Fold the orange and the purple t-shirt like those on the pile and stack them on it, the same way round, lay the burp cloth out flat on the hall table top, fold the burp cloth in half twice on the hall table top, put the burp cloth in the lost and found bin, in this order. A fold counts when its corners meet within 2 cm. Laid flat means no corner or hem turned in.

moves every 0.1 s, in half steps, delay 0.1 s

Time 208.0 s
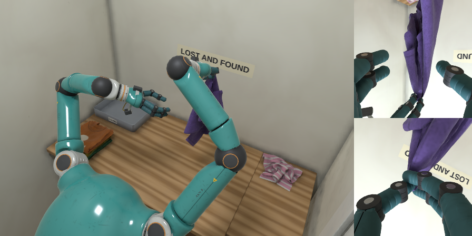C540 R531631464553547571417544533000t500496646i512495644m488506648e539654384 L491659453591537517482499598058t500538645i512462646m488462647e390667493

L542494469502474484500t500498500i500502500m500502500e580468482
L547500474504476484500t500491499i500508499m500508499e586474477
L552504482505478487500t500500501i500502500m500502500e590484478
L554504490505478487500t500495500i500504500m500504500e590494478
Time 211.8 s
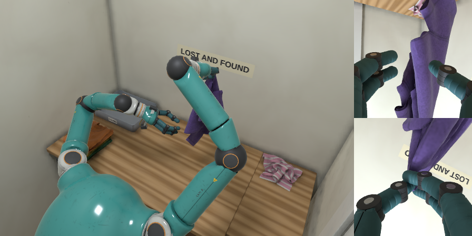C540 R531631464553547571417544533000t500496646i512495644m488506648e539654384 L502692464591541493508500600040t500529645i512472646m488472646e397703510

L523510497t500497500i500503500m500503500
L525510500t500501500i500499500m500499500
L524510502t500496500i500503500m500503500
L525510500t500499500i500501500m500501500e516500500
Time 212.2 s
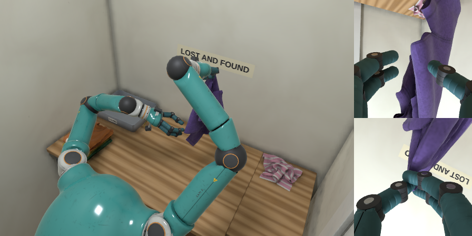C540 R531631464553547571417544533000t500496646i512495644m488506648e539654384 L507694464591541493508500600038t500528645i512473646m488473646e403705510

L523510499t500496500i500503500m500503500
L523510497t500501500i500499500m500499500
L523510499
L521508499m500499500
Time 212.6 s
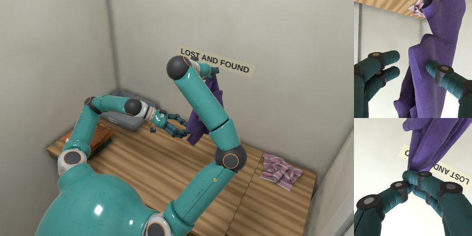C540 R531631464553547571417544533000t500496646i512495644m488506648e539654384 L512696464591541493508500600033t500525645i512475646m488475646e406705510

L515506499
L508504500
L504502499
hold
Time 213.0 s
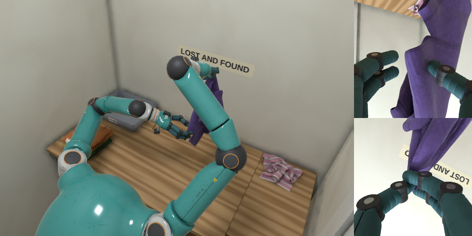C540 R531631464553547571417544533000t500496646i512495644m488506648e539654384 L515698464591541493507500600037t500527645i512474646m488474646e409706510

hold
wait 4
Lt500494499i500505499m500505499
Lt500497500i500503500m500503500
Lt500495499i500504499m500504499
